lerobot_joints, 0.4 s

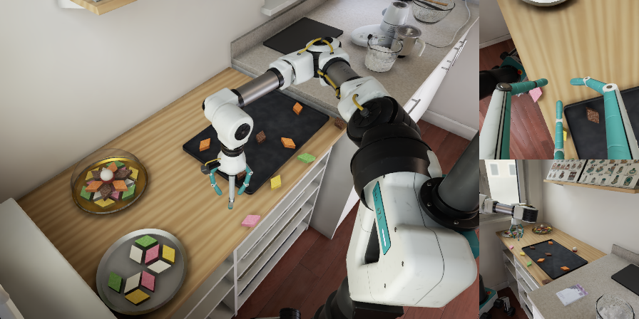R joints 43 78 -55 126 -105 83 -54, 345 -290 79, 4 4 -100, 17 -98 -3, 56, tips 0 -34 200, 30 17 200, -29 18 200. Torso joints 440. Base. Camera 243 302 915, 8 -66 -74, -99 -12 0
{"j1.pos": 43.3, "j2.pos": 77.7, "j3.pos": -54.9, "j4.pos": 126.0, "j5.pos": -104.6, "j6.pos": 83.2, "j7.pos": -54.2, "grip.pos": 32, "thumb_x.pos": 0.0, "thumb_y.pos": -34.3, "thumb_z.pos": 199.6, "index_x.pos": 29.6, "index_y.pos": 17.1, "index_z.pos": 199.9, "middle_x.pos": -29.4, "middle_y.pos": 17.6, "middle_z.pos": 199.9, "t1.pos": 439.9, "forward.pos": 0.0, "left.pos": 0.0, "turn_left.pos": 0.0}

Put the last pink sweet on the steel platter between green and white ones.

{"j1.pos": 43.0, "j2.pos": 76.2, "j3.pos": -56.7, "j4.pos": 131.2, "j5.pos": -106.6, "j6.pos": 86.6, "j7.pos": -67.4, "grip.pos": 32, "thumb_x.pos": 0.0, "thumb_y.pos": -34.4, "thumb_z.pos": 199.6, "index_x.pos": 29.7, "index_y.pos": 17.1, "index_z.pos": 200.1, "middle_x.pos": -29.6, "middle_y.pos": 17.7, "middle_z.pos": 199.9, "t1.pos": 439.9, "forward.pos": 0.2, "left.pos": -0.2, "turn_left.pos": 0.0}
